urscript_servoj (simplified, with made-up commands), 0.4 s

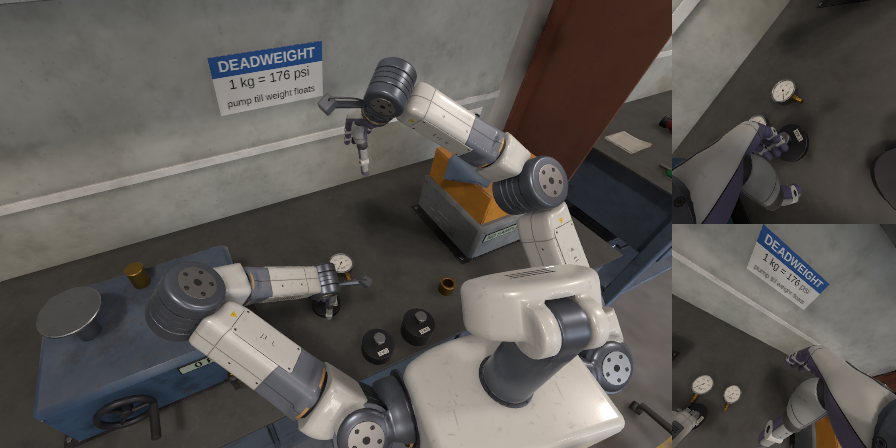R joints 131 -7 -78 50 -94 101 -123, 536 103 1398, 0 0 -100, 100 0 0, 96, tips 15 -12 123, 21 106 124, 4 106 125, -13 107 122, -28 104 102. L joints -46 135 33 133 69 -46 80, 428 193 975, -20 3 -98, -97 16 20, 50, tips 15 -14 124, 21 -79 125, 4 -79 125, -12 -80 122, -27 -82 109. Torso joints 707. Base. Camera -92 311 1854, 68 -18 -72, -24 -97 1
right: servoj([2.2865, -0.1186, -1.3592, 0.8779, -1.6467, 1.7715, -2.1457])
right: rq_move(0)
right: set_thumb([0.015, -0.012, 0.123])
right: set_index([0.021, 0.106, 0.124])
right: set_middle([0.004, 0.106, 0.125])
right: set_ring([-0.013, 0.107, 0.122])
right: set_little([-0.028, 0.104, 0.102])
left: servoj([-0.7961, 2.3511, 0.5783, 2.3225, 1.1994, -0.8014, 1.4019])
left: rq_move(122)
left: set_thumb([0.015, -0.014, 0.124])
left: set_index([0.021, -0.079, 0.125])
left: set_middle([0.004, -0.079, 0.125])
left: set_ring([-0.012, -0.080, 0.122])
left: set_little([-0.027, -0.082, 0.109])
set_torso([0.707])
set_base([0.000, 0.000, 0.0000])

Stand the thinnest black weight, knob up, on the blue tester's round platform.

right: servoj([2.2887, -0.1212, -1.3588, 0.8774, -1.6464, 1.7728, -2.1439])
left: servoj([-0.9337, 2.4537, 0.6028, 2.1117, 1.2245, -0.7099, 1.3428])
left: set_thumb([0.015, -0.015, 0.124])
set_base([0.000, 0.000, -0.0001])
